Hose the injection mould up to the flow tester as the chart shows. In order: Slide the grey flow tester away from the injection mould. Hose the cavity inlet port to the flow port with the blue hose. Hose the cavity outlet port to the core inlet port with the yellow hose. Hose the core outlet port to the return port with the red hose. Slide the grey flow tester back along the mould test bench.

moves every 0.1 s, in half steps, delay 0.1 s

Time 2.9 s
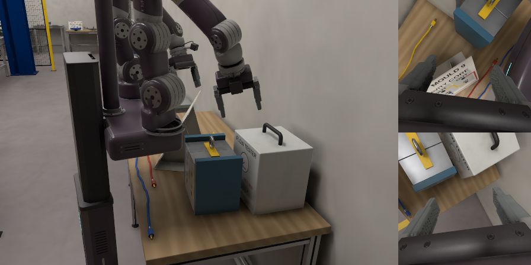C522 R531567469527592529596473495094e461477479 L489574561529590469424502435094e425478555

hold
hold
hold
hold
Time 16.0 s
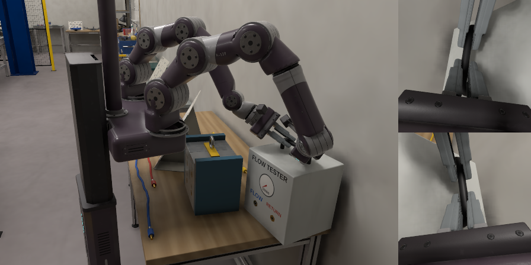C522 R580598471518549585559425530013e531515441 L574596480580549467441575470014e489516524

hold
L497498501
hold
R497496501 L497496501
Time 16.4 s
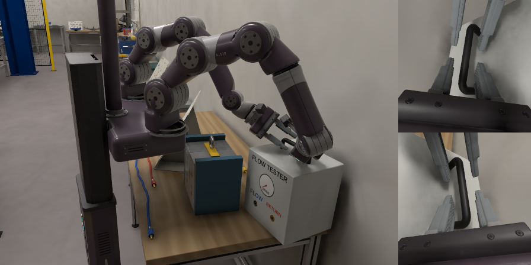C522 R580598472518549585559425530037e531515441 L574596480580549466441575469038e489516524

R496492500498498499500 L491490505
R491482490 L478478511
R489470478 L465466516500498500500
R488458465501502498500 L453454526500496500500
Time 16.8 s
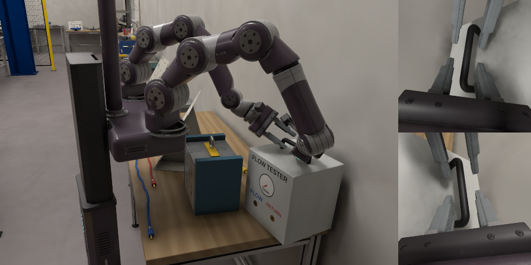C522 R579596471518549585558425531037e531514441 L572594481580549466441575469038e488514525

R488452461502508501505 L447450541496490498505
R487458473505518504500 L449460568493478497500
R492466493510530506500 L451472593489464495500
R495476511512544507500 L454482613487454495500
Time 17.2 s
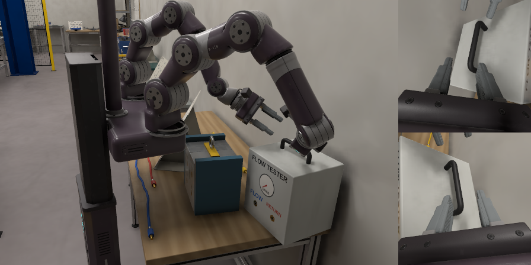C522 R577587463524548584561425526042e525509439 L561585491584547472445575462043e479503530

R497482523514552508500 L455490626485448494500
R498486525516554509500 L453492632483446493500
R498486525516556509500 L451492631483444493500
R496488524515558511500 L450492633483442495500
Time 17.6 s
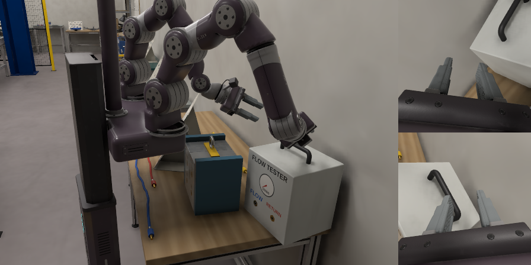C522 R577584467551541576569428493042e517501443 L551582517591541498466570437043e472498535

R495488522517558511500 L447492636484442496500
R494488521518558509500 L447492636485442494500
R494490519516556509500 L446494633483444493500
R494492519513554510500 L445494631483444493500
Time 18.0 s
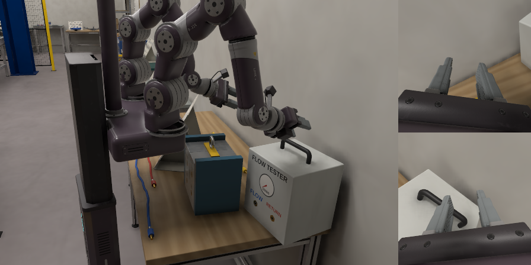C522 R576581472577538552562437454042e510495453 L540581545587540530499561421043e467495541

R492492519515556511500 L442494632485444494500e494486530
R491490518515556511500e469480571 L443494628485444494500
R489490515513558510500 L443494628483444493500
R489492517513558510500 L440496627483444493500
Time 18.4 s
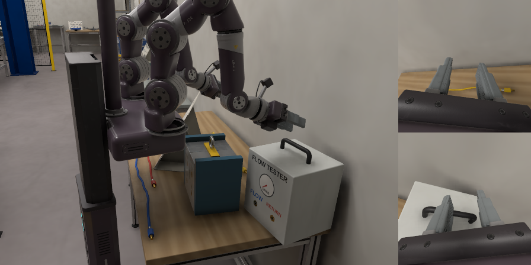C522 R575580476589540521541449425042e505490467 L529580573571542556534550420043e464492548

R489490517514556508500 L438496626485444494500
R487490516516556509500 L440494625484444496500
R487492516516556509500 L440494620483446495500
R488492519514552508500 L444496611485450494500
